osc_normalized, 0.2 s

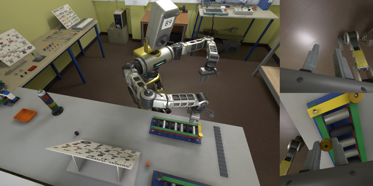R 504 -37 897, 0 0 -100, 57 -82 0, 24. L 321 300 926, 0 0 -100, -41 -91 0, 30. Base. Camera 697 -543 1665, -57 35 -74, 56 83 -4

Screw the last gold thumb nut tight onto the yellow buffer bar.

[0.030, 0.025, 0.010, -0.001, 0.002, 0.501, 1.00, 0.000, 0.000, 0.000, 0.000, 0.000, 0.000, 0.46, 0.000, 0.000, 0.000]
